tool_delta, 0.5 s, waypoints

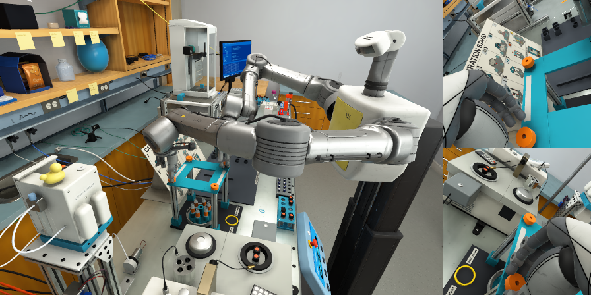R 35 492 819, 3 100 -3, -35 -1 -94, 21, tips 16 32 133, 26 65 134, 8 74 136, -11 47 60. L -162 479 705, 1 100 0, 16 0 -99, 40, tips 14 -22 134, 26 -78 135, 6 -79 135, -11 -43 71. Base. Camera 731, 1 46 89, 100 -3 0

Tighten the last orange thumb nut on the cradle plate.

R498503496503501428519t498491501i500514501m499506499r500497510 L500500500500500500499t500500500i500499500m500500500r500500500 B500500500
